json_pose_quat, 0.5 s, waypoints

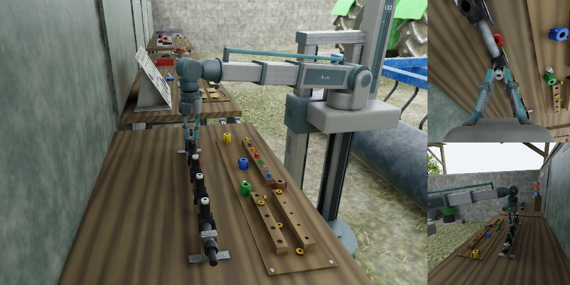R 264 -703 154, 0 0 -100, 37 93 0, 18. Camera 1237 -783 568, -90 15 -41, 16 99 -1
{"arm": {"position": [0.264, -0.703, 0.154], "rotation": [0.000, -0.191, -0.982, -0.001], "gripper": 0.018}}

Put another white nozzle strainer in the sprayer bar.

{"arm": {"position": [0.264, -0.703, 0.142], "gripper": 0.013}}
